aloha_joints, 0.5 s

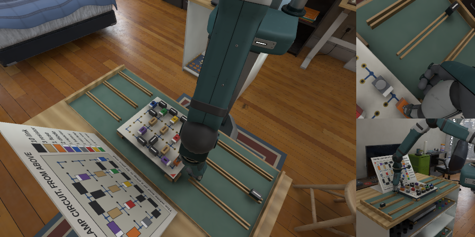R joints -5 59 84 37 -75, 590 18 66, -10 -59 -80, 14 79 -60, 21, tips 16 41 124, 23 75 98, 5 78 104. Torso joints 716. Base. Camera 785 68 599, -53 -20 -83, -43 90 5
[-0.088, 1.031, 1.465, 0.644, -1.310, 0.22, 0.016, 0.041, 0.124, 0.023, 0.075, 0.098, 0.005, 0.078, 0.104, 0.716, 0.000, 0.000, 0.000]

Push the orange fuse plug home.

[-0.090, 0.996, 1.486, 0.658, -1.309, 0.15, 0.017, 0.048, 0.122, 0.023, 0.076, 0.098, 0.005, 0.077, 0.104, 0.716, 0.000, 0.000, 0.000]
